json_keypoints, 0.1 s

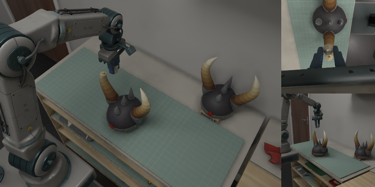R 480 21 334, 0 0 -100, -100 -10 0, 24. Base. Camera 9 -441 1042, 49 34 -80, 59 -80 2
{"arm": {"points": [479.6, 20.9, 454.1, 501.5, 22.9, 334.1, 458.1, 18.6, 334.1]}, "base": [0.0, 0.0, 0.000]}

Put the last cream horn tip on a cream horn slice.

{"arm": {"points": [475.3, 54.6, 434.6, 492.3, 54.9, 314.6, 458.8, 54.0, 314.5]}}
